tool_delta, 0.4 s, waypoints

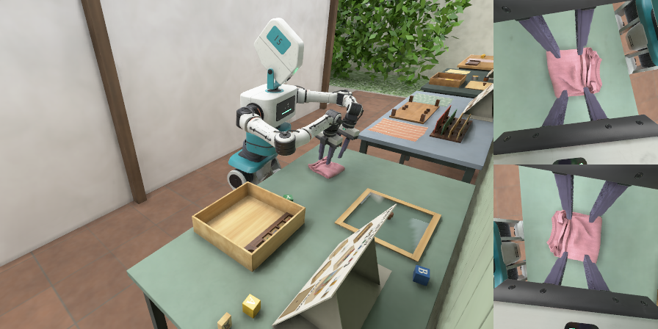R 391 712 1330, 1 98 21, 61 16 -77, 40. L 471 713 1397, -21 98 5, -62 -17 77, 40. Base. Camera 801, -1 48 88, 100 3 0

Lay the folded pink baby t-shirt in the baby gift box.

R498568505521499499504 L504437506480501493504 B500500500
